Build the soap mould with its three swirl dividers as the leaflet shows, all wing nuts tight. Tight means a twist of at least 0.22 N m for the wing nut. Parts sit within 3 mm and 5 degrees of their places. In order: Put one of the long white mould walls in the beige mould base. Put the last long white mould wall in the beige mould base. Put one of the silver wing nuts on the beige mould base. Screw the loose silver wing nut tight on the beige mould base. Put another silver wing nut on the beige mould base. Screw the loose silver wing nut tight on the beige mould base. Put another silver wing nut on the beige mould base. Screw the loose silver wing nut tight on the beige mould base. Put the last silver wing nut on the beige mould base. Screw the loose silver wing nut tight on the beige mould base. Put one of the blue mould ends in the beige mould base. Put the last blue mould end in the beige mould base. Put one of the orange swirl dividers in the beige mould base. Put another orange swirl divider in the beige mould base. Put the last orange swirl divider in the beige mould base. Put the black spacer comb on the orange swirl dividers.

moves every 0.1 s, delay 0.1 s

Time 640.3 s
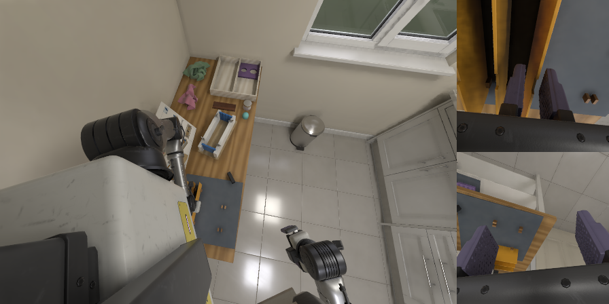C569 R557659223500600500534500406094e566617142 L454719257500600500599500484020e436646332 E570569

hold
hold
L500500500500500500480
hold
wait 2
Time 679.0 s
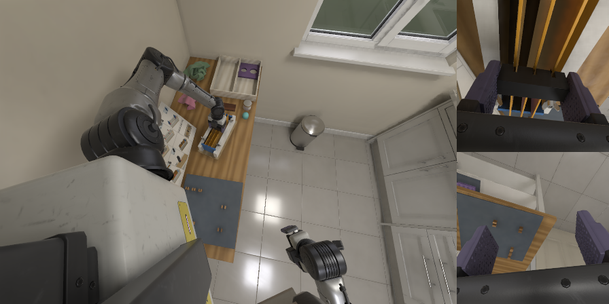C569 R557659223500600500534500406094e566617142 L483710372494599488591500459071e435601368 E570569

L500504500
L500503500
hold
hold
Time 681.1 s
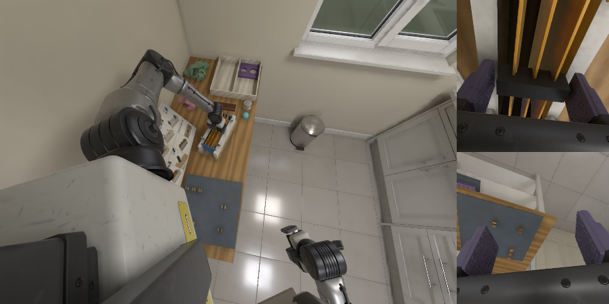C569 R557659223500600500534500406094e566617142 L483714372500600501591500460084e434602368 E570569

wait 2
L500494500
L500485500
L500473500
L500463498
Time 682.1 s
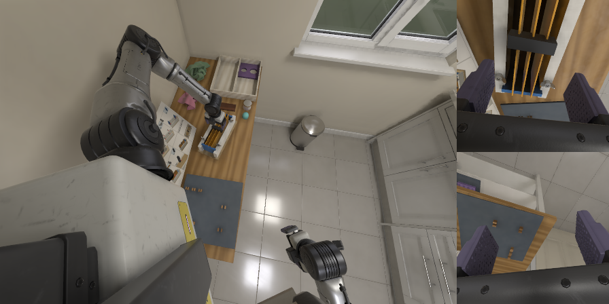C569 R557659223500600500534500406094e566617142 L482692368500600502591500460084e429586371 E570569

L497468462
L496474462
L497482471
L498489482
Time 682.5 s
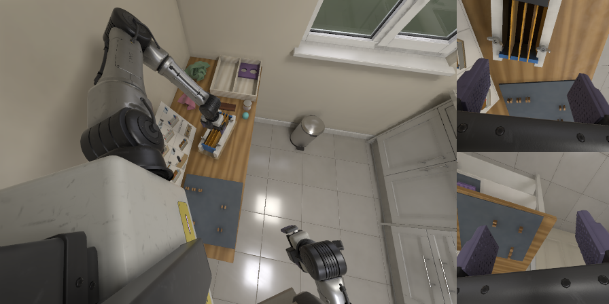C569 R557659223500600500534500406094e566617142 L481680355500600502591501459094e425576372 E570569

L499495492
hold
hold
hold
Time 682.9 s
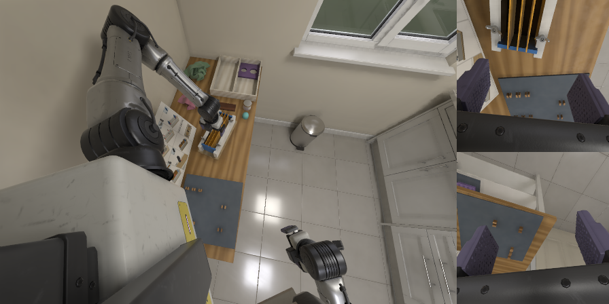C569 R557659223500600500534500406094e566617142 L481677350500600502591501459094e425575372 E570569

hold
hold
hold
hold
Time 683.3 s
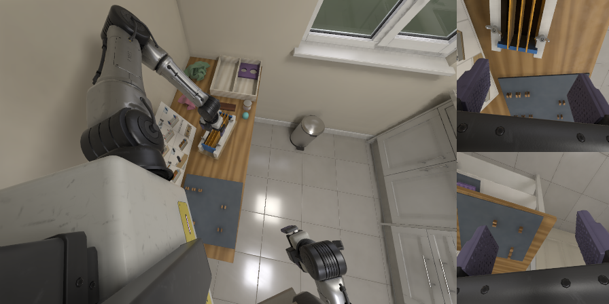C569 R557659223500600500534500406094e566617142 L481677350500600502591500459094e425575372 E570569

hold
hold
hold
hold
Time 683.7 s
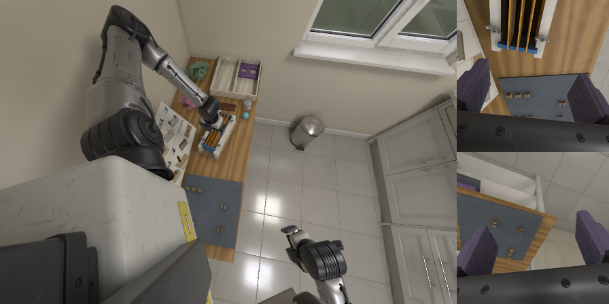C569 R557659223500600500534500406094e566617142 L481677350500600502591500459094e425575372 E570569

done
